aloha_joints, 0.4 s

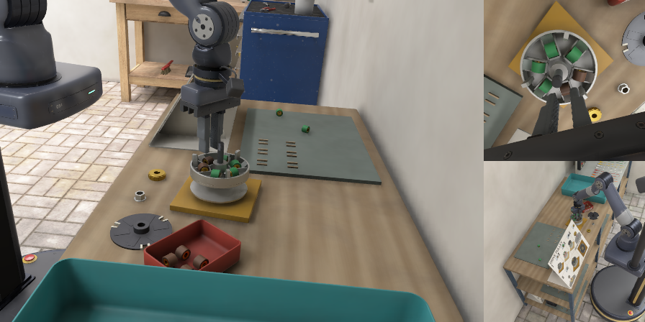R joints 9 50 82 0 48 17, 544 -76 106, 0 0 -100, -44 -90 0, 19. Torso joints 587. Base. Camera 796 -797 445, -22 87 -44, 96 28 7
[0.159, 0.877, 1.431, 0.005, 0.834, 0.294, 0.17, 0.587, 0.000, 0.000, 0.000]

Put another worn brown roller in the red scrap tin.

[0.163, 0.910, 1.443, 0.004, 0.790, 0.274, 0.17, 0.587, 0.000, 0.000, 0.000]
